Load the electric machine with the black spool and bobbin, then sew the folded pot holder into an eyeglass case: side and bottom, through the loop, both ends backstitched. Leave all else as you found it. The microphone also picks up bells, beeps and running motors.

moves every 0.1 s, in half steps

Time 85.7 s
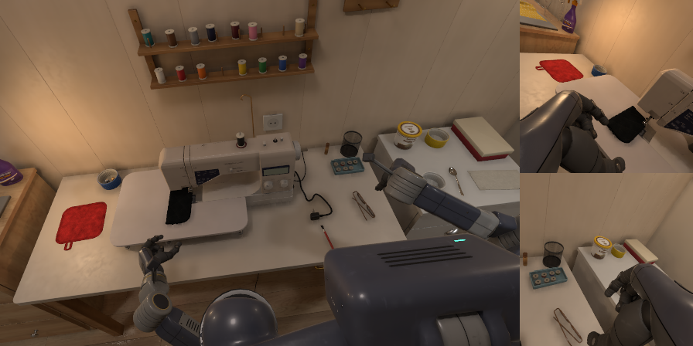C550 R587678389491594531569483571035t515513624i515582625m506543575r490540566l478539560e645658329 L423699350534547582593499462032t516486625i515421626m507456574r490459566l478461559e486721267

R447556503509530509500e447512547 Le504498504
R447556505509528509500
R447554503509526507500
R449554503509526507500
R451556505509526507500e437530530
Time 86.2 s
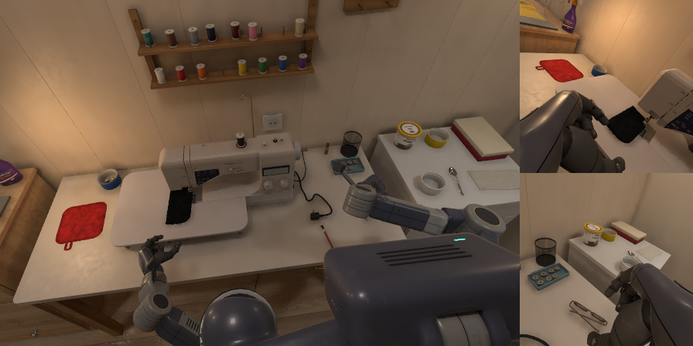C550 R574692391493591541585483551035t515513624i515582625m506543575r490540566l478539560e628665340 L422699351534547582593499462032t516486625i515421626m507456574r490459566l478461559e486720267

R451556503509524509500e441522525
R453554504509520511500e446526517
R456554502509518513500e451534509
R458554500509516511500
R460552500507514511500
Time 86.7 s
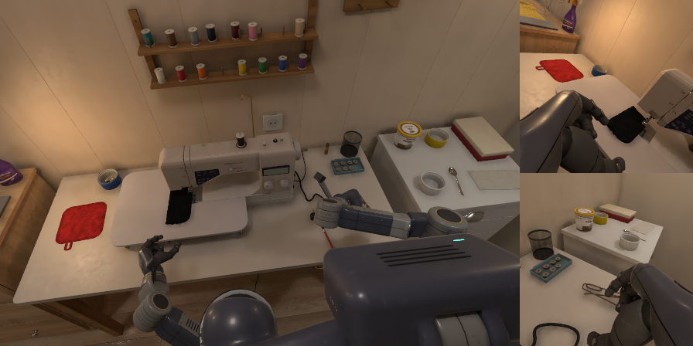C550 R560709392494586550595489531035t515513624i515582625m506543575r490540566l478539560e613674344 L422699350534547582593499462032t516486625i515421626m507456574r490459566l478461559e486721267

R460550500507514511500
R462548500507514509500
R466546499505512509500e458522498
R468544499505512509500e462518496
R470544499505512509500e462520494
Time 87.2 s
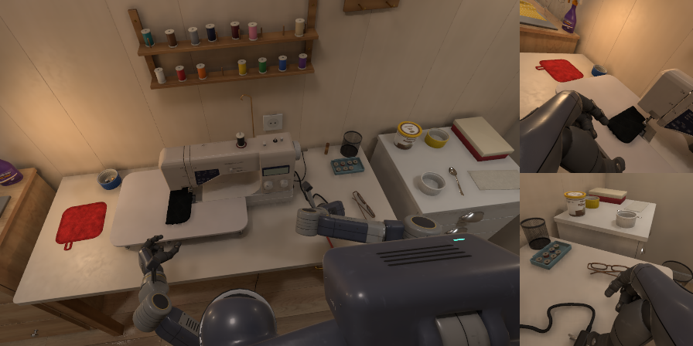C550 R550722393493583556598496518035t515513624i515582625m506543575r490540566l478539560e601682343 L422699351534547582593499462032t516486625i515421626m507456574r490459566l478461559e486720267

R470542499505510509500
R472538497505510509500
R482524496
hold
hold
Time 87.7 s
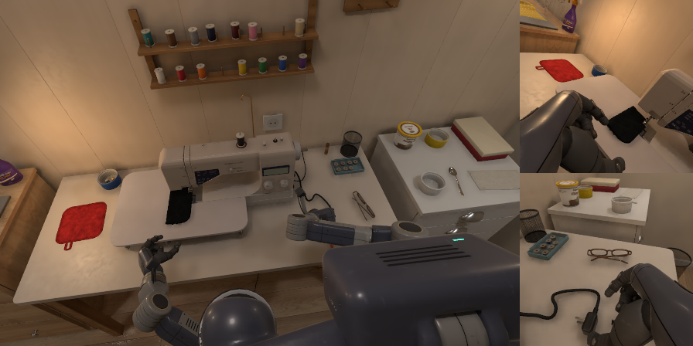C550 R544729393493581558599500512035t515513624i515582625m506543575r490540566l478539560e594686341 L422699350534547582593499462032t516486625i515421626m507456574r490459566l478461559e486720267

hold
hold
hold
R502496498
hold
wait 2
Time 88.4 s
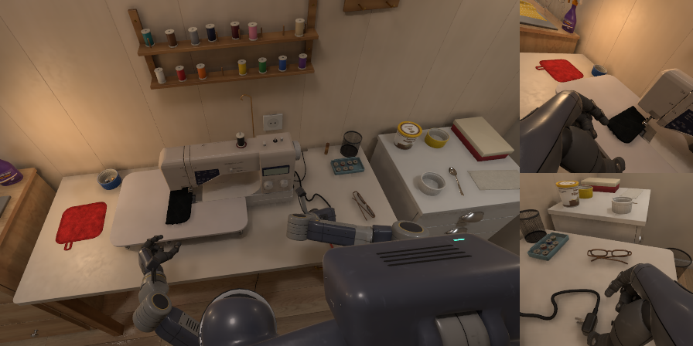C550 R545729393493581558599500512035t515513624i515582625m506543575r490540566l478539560e594686341 L422699350534547582593499462032t516486625i515421626m507456574r490459566l478461559e486720267

R502510504
R501520510
R501528514
R500532516
R500534518
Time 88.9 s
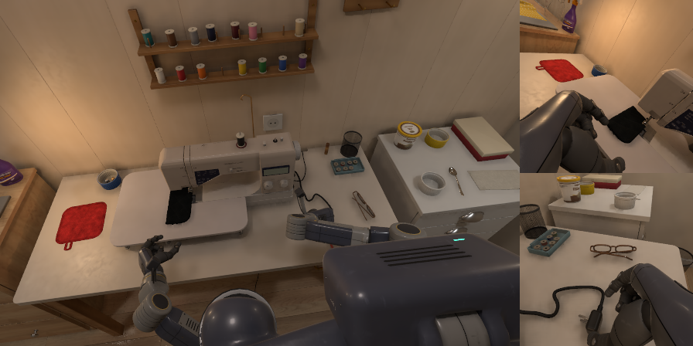C550 R545735396493581558599500512035t515513624i515582625m506543575r490540566l478539560e593687340 L422699350534547582593499462032t516486625i515421626m507456574r490459566l478461559e486720267

R500532518502502500500e486500501
R501528514
R501520512
R501512506
hold
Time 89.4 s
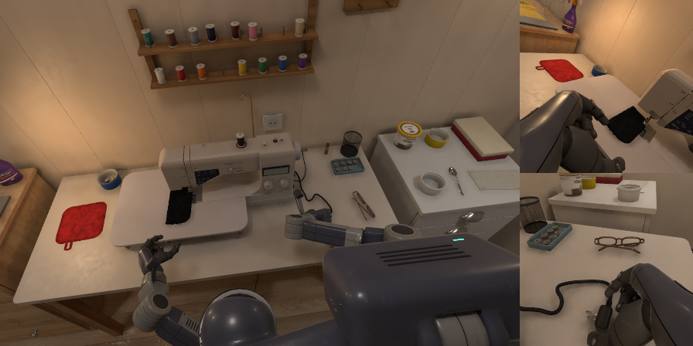C550 R544742400494581559599500511035t515513624i515582625m506543575r490540566l478539560e590688340 L422699351534547582593499462032t516486625i515421626m507456574r490459566l478461559e486720267

hold
hold
hold
R500504500
R500506500
R498506498
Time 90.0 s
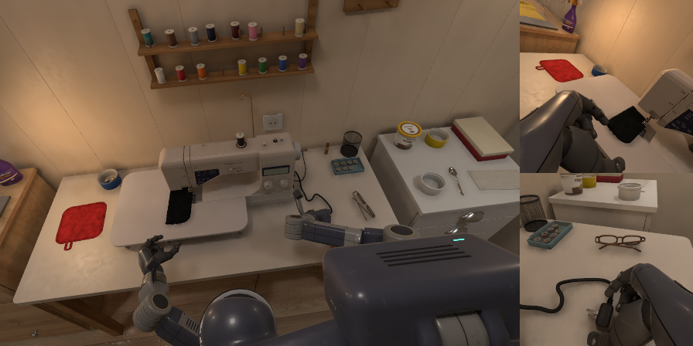C550 R544743400494581559599500511035t515513624i515582625m506543575r490540566l478539560e590688340 L422699350534547582593499462032t516486625i515421626m507456574r490459566l478461559e486720267

R500506496500498500500
R500506496
R502506498
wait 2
R500498498
hold
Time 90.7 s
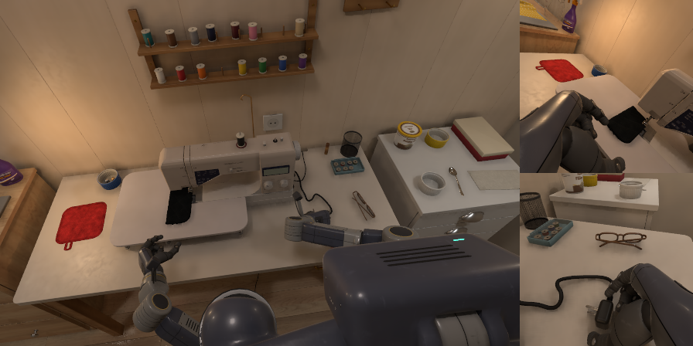C550 R544745400493581559599500512035t515513624i515582625m506543575r490540566l478539560e589689339 L422699350534547582593499462032t516486625i515421626m507456574r490459566l478461559e486720267

hold
R502502498
R502504498
R502506498
R502506496i499499500
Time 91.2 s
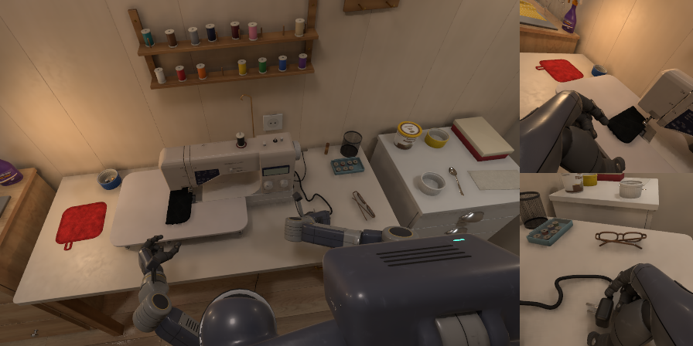C550 R544746400493581559599500512035t515513624i516582625m506543575r490540566l478539560e589689339 L422699350534547582593499462032t516486625i515421626m507456574r490459566l478461559e486720267

R500506496
R500498500
hold
hold
hold
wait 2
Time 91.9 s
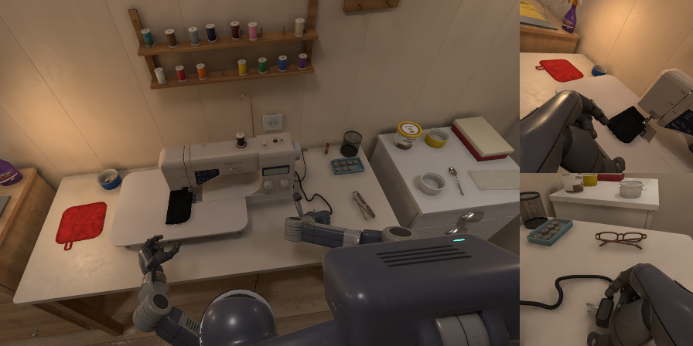C550 R544745400493581559599499512036t515512624i515582625m506543575r490540566l478539560e589689339 L422699350534547582593499462032t516486625i515421626m507456574r490459566l478461559e486720267

R502498496500500502500i500498501
hold
R504498498
Ri499499500
hold
hold
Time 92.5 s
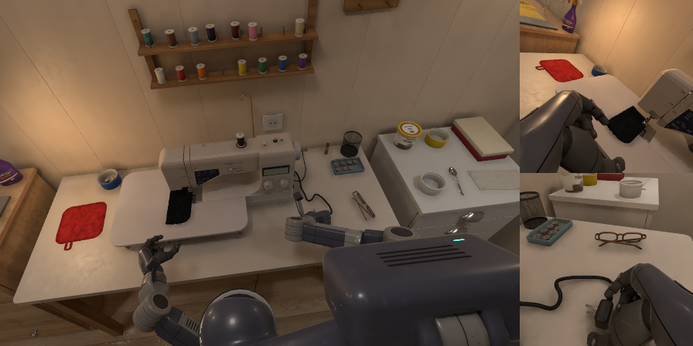C550 R544745400493581559599500512035t515512624i515580626m506543575r490540566l478539560e590689339 L422699350534547582593499462032t516486625i515421626m507456574r490459566l478461559e486720267

Rt500505500i500494499
hold
Rt500505500
Rt500504500i500501500
Rt500504500
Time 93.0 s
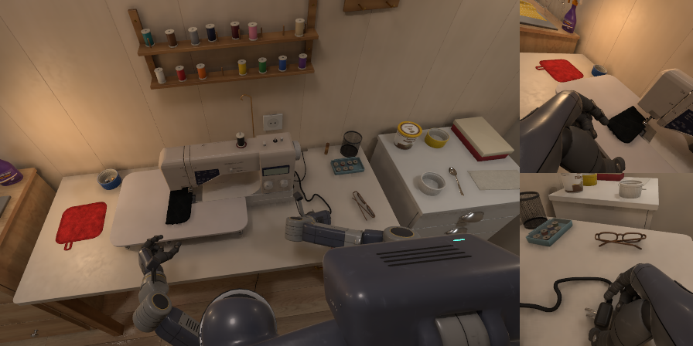C550 R544745400493581559599500512028t515517624i515576625m506543575r490540566l478539560e590689339 L422699350534547582593499462032t516486625i515421626m507456574r490459566l478461559e486720267

Rt500504500i500501500
Rt500504500
Rt500504500
Rt500504500
Rt500506499i501493500m500500499r500500499
Rt501520494i502478496m500500497r500500497l501501498
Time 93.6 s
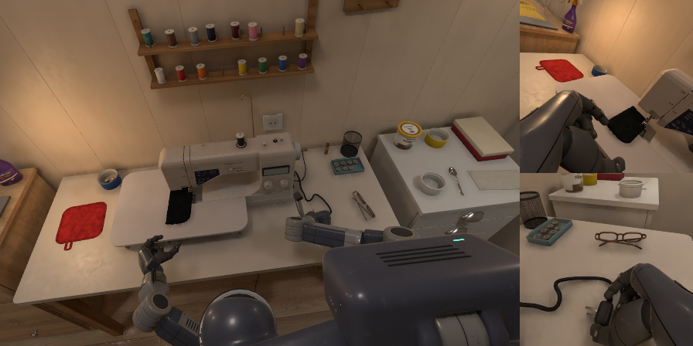C550 R544745400493581559599500512022t516523625i515578625m506543574r490540566l478539560e590689339 L422699350534547582593499462032t516486625i515421626m507456574r490459566l478461559e486720267

Rt503533487i504465489
Rt502528490i503469491m500500497r500500497l501500497
Rt500518495i503477495m500500497r500500497l501500497
R500500498m500500497r500500497
Rt499522493i504473493m500500497r500500497l500500498
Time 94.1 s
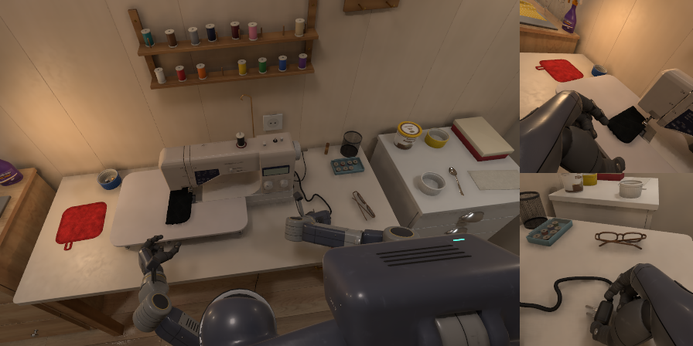C550 R544745400493581559599500512020t517525624i514577626m506543570r490540562l479539556e590689339 L422699350534547582593499462032t516486625i515421626m507456574r490459566l478461559e486720267

Rt498514496i502480496m500500497r500500497l500500498
Rm500500497l500500498
Rt499520495i503475494m500500497r500501497l500501498
R502494498t500524493i504471492m500500497l500501498
R502486500t501528490i505467490m500501498
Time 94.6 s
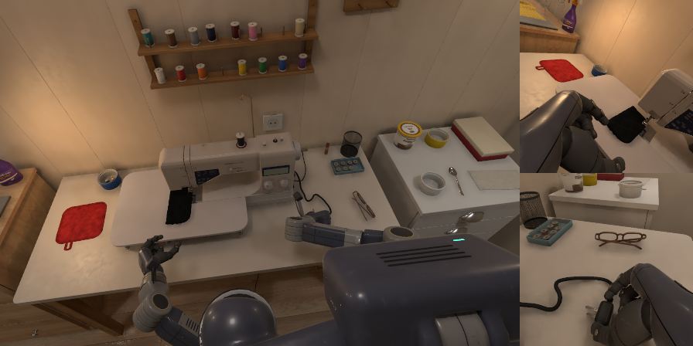C550 R544745400493581559599500512021t516525624i514577626m506544565r490540558l479540552e590689339 L422699350534547582593499462032t516486625i515421626m507456574r490459566l478461559e486720267

R504480500t500521494i503475494m500501498r500501499l500501499
R504480500t500514497i502481496l500501499
R504478500m500501499r499501499
R506474503r499502499
R504476502t500515496
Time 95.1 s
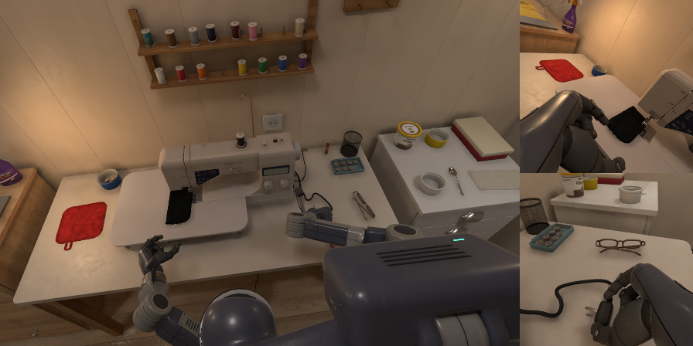C550 R545739401493581558599500512022t516524624i515577626m506545562r490542556l478542551e591688340 L422699350534547582593499462032t516486625i515421626m507456574r490459566l478461559e486720267

R504478502t500518495i502479495
R504482500t501522494i503475494
R502484500t501525492i503471492
Rt502529490i504468490
Rt502532488i504464488
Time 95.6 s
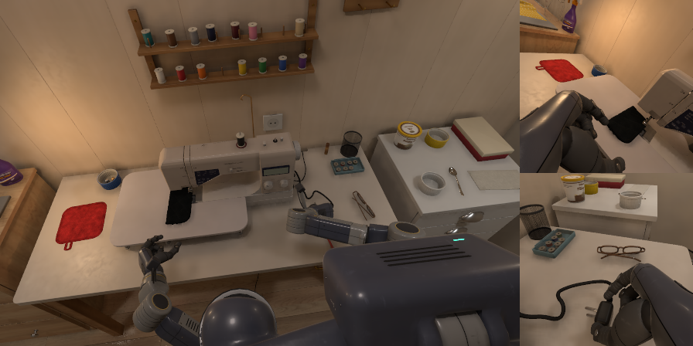C550 R545735401493581558599500512022t516525624i515577626m506545562r490543556l478542551e592686341 L422699350534547582593499462032t516486625i515421626m507456574r490459566l478461559e486720267

Rt503535486i505461486
hold
hold
R502498498t501534486i507460485
R504494500500500504500
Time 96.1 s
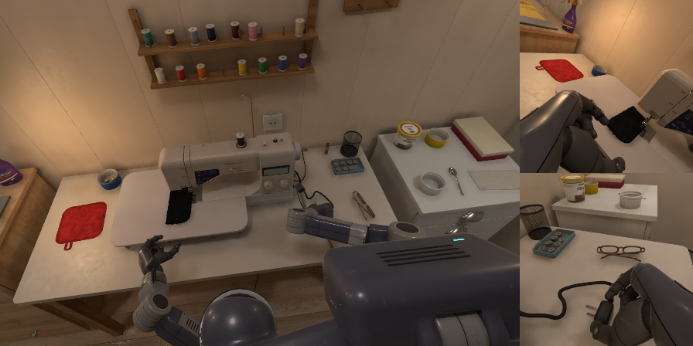C550 R545735401493581559599500512021t517526624i514577626m506545562r490543556l478542551e592686341 L422699350534547582593499462032t516486625i515421626m507456574r490459566l478461559e486720267

R510486505499500510500
R515480509499500514500e528492503
R515480511498500516500e530490503
R515480511498500516500
R515478511498500518500
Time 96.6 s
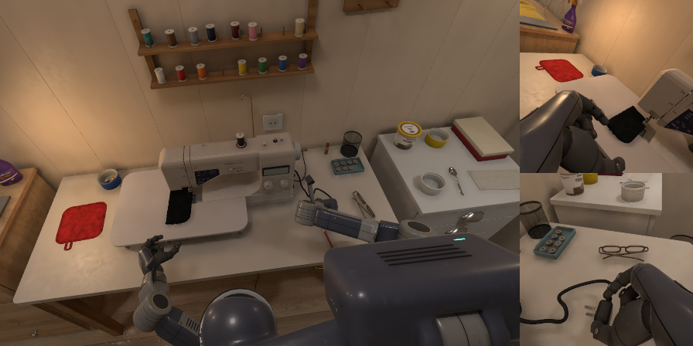C550 R548731404483580557598513512021t517526624i517578626m506545562r490543556l478542551e599685341 L422699351534547582593499462032t516486625i515421626m507456574r490459566l478461559e486720267

R515476511498500518500
R515476509498500520500
R517476510498500522500t501533487
R517476510498500522500
R517476510500500524500
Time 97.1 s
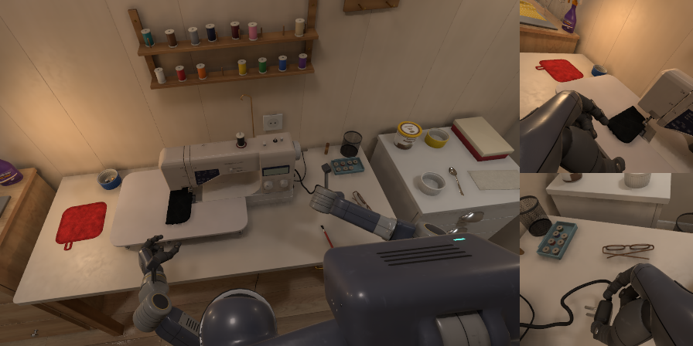C550 R551725407469577555595530511021t517526624i517578626m506545562r490543556l478542551e608686339 L422699350534547582593499462032t516486625i515421626m507456574r490459566l478461559e486720267

R515476511500500524500e533500489
R515476513498500526500
R511476513497500528500
R509478511499502528500
R509478511501504528500
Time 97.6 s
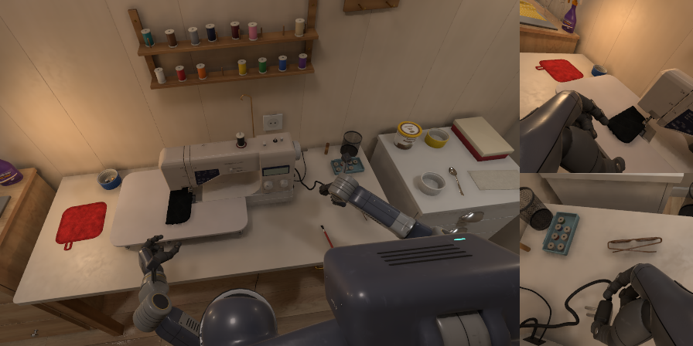C550 R554719411451569554585552510021t516526624i517578626m506545562r490543556l478542551e616687336 L422699350534547582593499462032t516486625i515421626m507456574r490459566l478461559e486720267

R507482511501506528500
R507482511501508528500e513510487
R507480511501508528500e513508487
R505480509501508528500e509512485
R505484507501508528500e508516483
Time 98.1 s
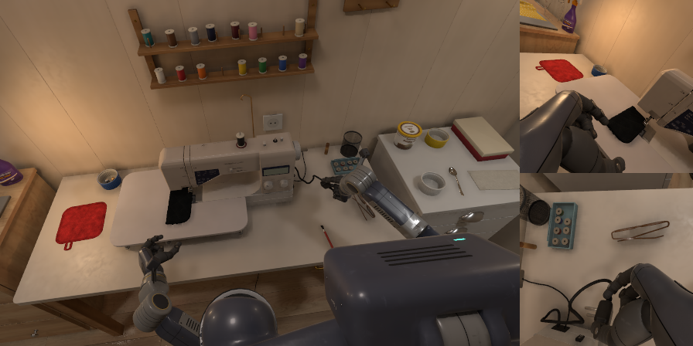C550 R555712415438552558566575504021t516526624i517578626m506545562r490543556l478542551e619690332 L422699350534547582593499462032t516486625i515421626m507456574r490459566l478461559e486720267

R505486507501508528500e506518482
R505486507502508526500e504516484
R503488506502508526500e504514484
R501488506502506524500
R504488504502506524500
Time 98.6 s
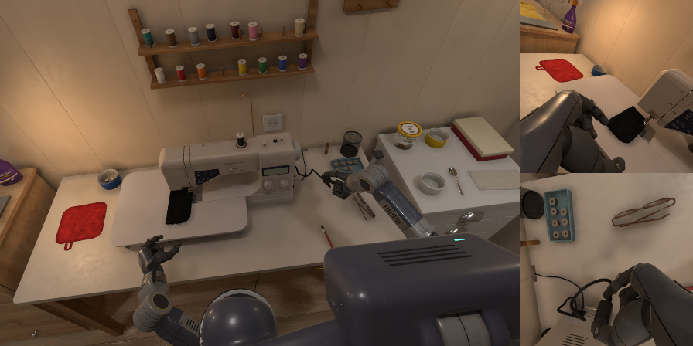C550 R555709417432536563547588501021t516526624i517578626m506545562r490543556l478542551e620694327 L422699350534547582593499462032t516486625i515421626m507456574r490459566l478461559e486720267

R504490502502506522500
R502492502502506520500
R500494502502506520500
R502492502502506518500
R502494502500504518500t503533487
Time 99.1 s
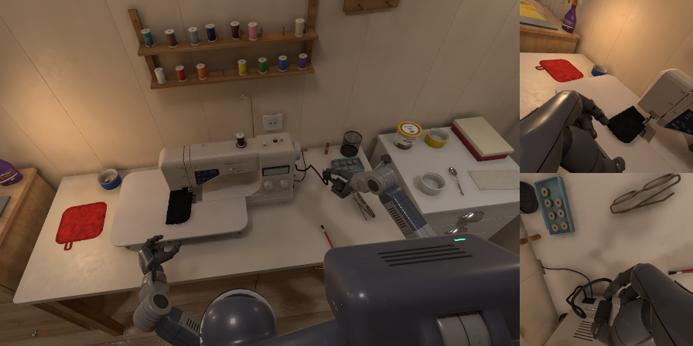C550 R556706419429521568527596499018t516527623i517575626m506545562r490543556l478542551e620699323 L422699350534547582593499462032t516486625i515421626m507456574r490459566l478461559e486720267

R502494502500504516500t503534486i504460483
R502496500502504516500
R500496500502504516500t506534486i504463485
R500496500501504512500
hold
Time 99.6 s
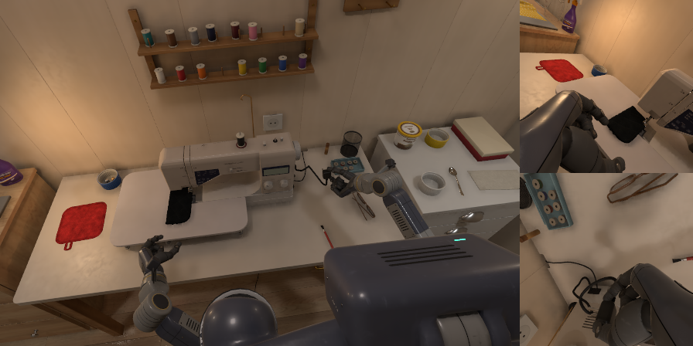C550 R556705419430511570513599498016t515527624i515571624m506545562r490543556l478542551e619702320 L422699350534547582593499462032t516486625i515421626m507456574r490459566l478461559e486720267

hold
hold
hold
R498500498
hold
hold
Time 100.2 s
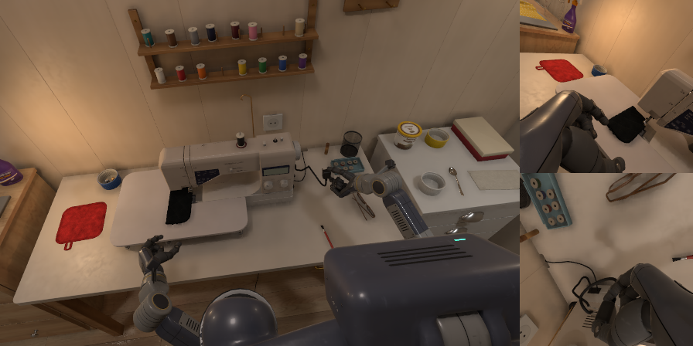C550 R556705419430510571513599498016t516527624i514571624m506545562r490543556l478542551e618702320 L422699350534547582593499462032t516486625i515421626m507456574r490459566l478461559e486720267

hold
R490504503502494502500
R479510510502490502500
R473514513502488502500e496488518
R470514515502484504500
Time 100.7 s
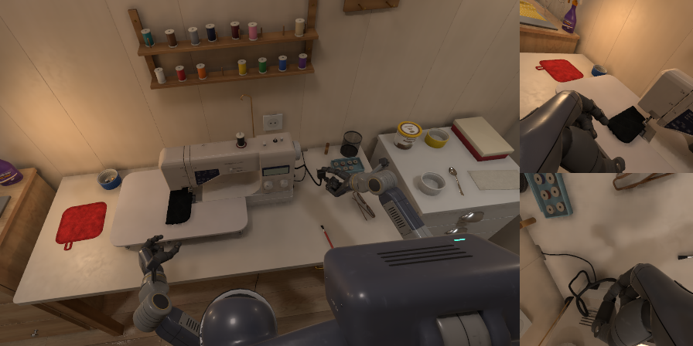C550 R552707421425509566512599500016t516527624i514571624m506545562r490543556l478542551e618701322 L422699350534547582593499462032t516486625i515421626m507456574r490459566l478461559e486720267

R464518517504482504500
R460520520504480504500t503533487i506468487
R460520520504480504500t502525492i504475492l500501499
R462518520504480504500t501517496i503483496m500500499r500501499
R462518519504482504500t501516496i503484496
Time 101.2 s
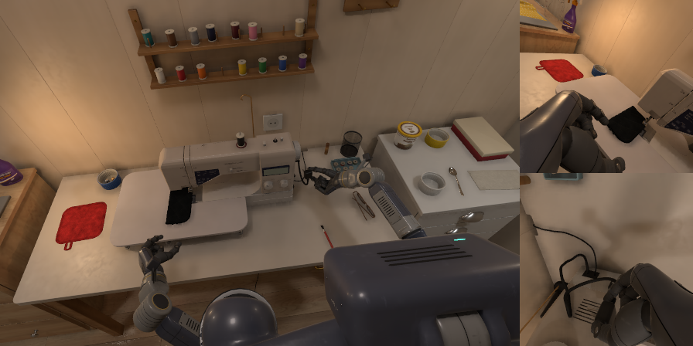C550 R539713427413504549507600505017t516526624i514571624m506545562r490544555l478543550e612697328 L422699351534547582593499462032t516486625i515421626m507456574r490459566l478461559e486720267

R464514515502484504500
R471512513502486504500m500500501l501499501
R477508512502488504500
R487504505
hold
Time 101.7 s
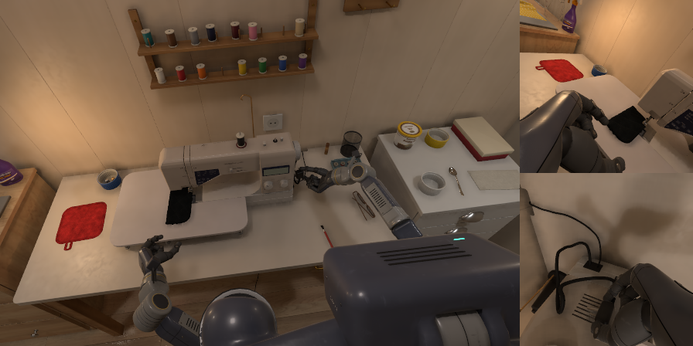C550 R533716430408501540503600506017t516526624i515571624m506545562r490544555l478542550e606693334 L422699351534547582593499462032t516486625i515421626m507456574r490459566l478461559e486720267

hold
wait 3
R500500498
hold
R502498498500498500500
hold
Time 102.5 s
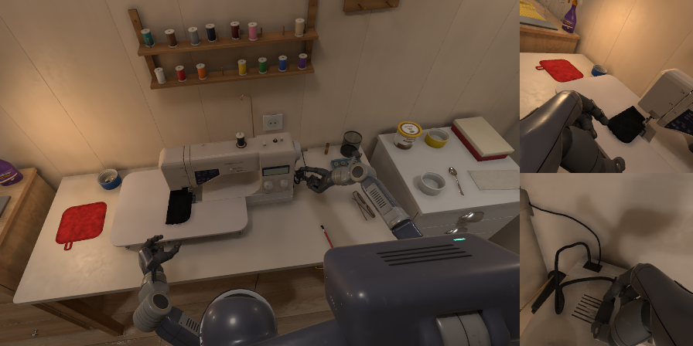C550 R533716430408501540503600506017t516526624i515571624m506545562r490544555l478542551e606693334 L422699350534547582593499462032t516486625i515421626m507456574r490459566l478461559e486720267

hold
hold
R498500498
R496500498
R494498497
R494498497
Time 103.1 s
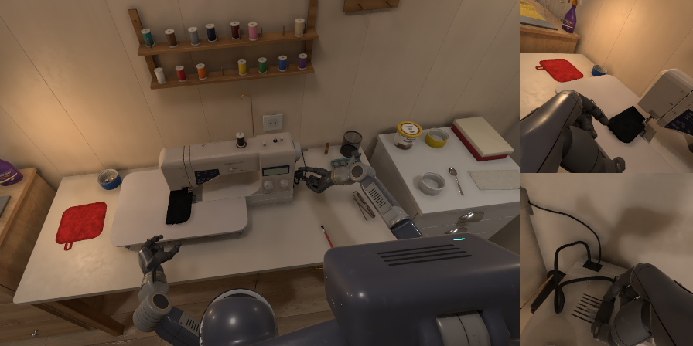C550 R532716430408501540503600506017t516526624i515571624m506545562r490544555l478542551e606693334 L422699350534547582593499462032t516486625i515421626m507456574r490459566l478461559e486720267

R492498497502500500500
R492498497
R492498497
R494498497
R492498497t500519495i502483496r500499501
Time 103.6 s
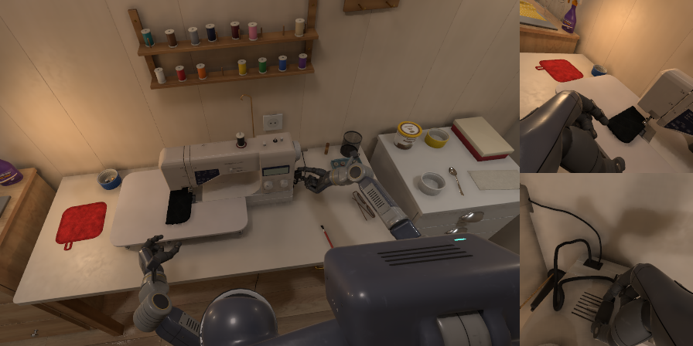C550 R531716429408501540503600506017t516526624i515571624m506545562r490544555l478542551e605693334 L422699351534547582593499462032t516486625i515421626m507456574r490459566l478461559e486720267

R490498497t501523493i503479494
R488498497t502527491i504475492
R486498497t502530489i505471490
R500498498500500500500t502535486i505466487
Rt503536484i504465485
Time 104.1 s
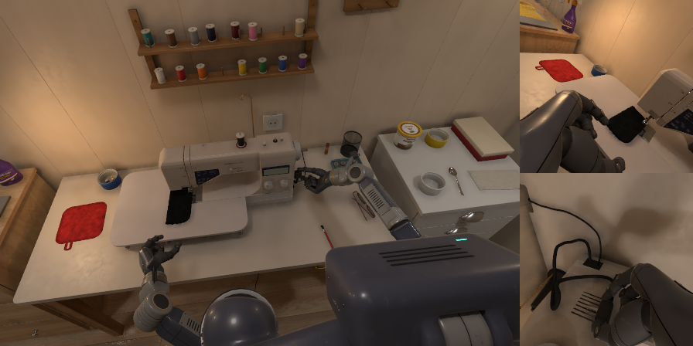C550 R531716429408500540503600506016t515527624i516571625m506545562r490543556l478542551e605694334 L423699350534547582593499462032t516486625i515421626m507456574r490459566l478461559e486720267

hold
hold
R496498498
hold
hold
R496498500500496500500
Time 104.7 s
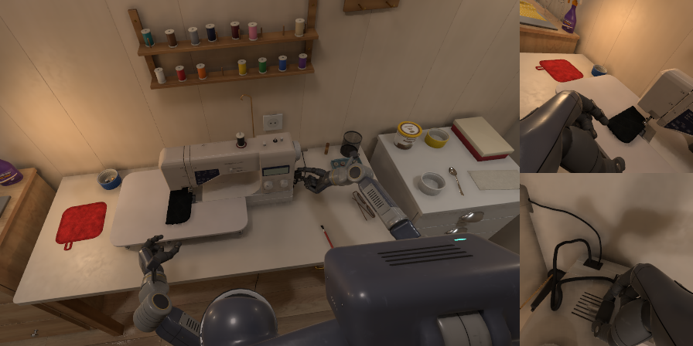C550 R531716429408501540503600506016t516527624i515571624m506545562r490543556l478542551e605694334 L422699350534547582593499462032t516486625i515421626m507456574r490459566l478461559e486720267

R496496500500492500500
R494496499500490500500
R492496499500492500500
R492496497502492500500
R492496497502492500500
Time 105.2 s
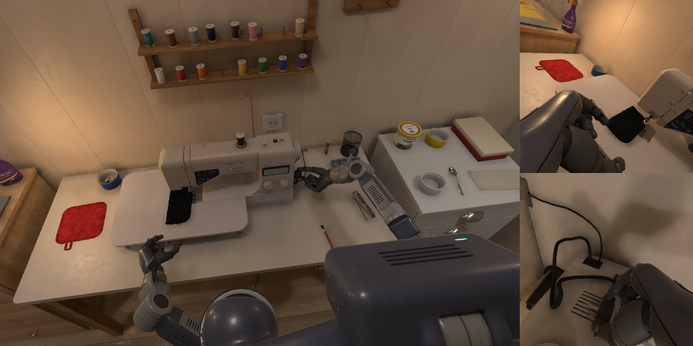C550 R531716430406501534503600506016t517528624i515571624m506545562r490543556l478542551e604691336 L423699351534547582593499462032t516486625i515421626m507456574r490459566l478461559e486720267

R490496499500490500500
R490498499500490502500
Rt502535485
hold
hold
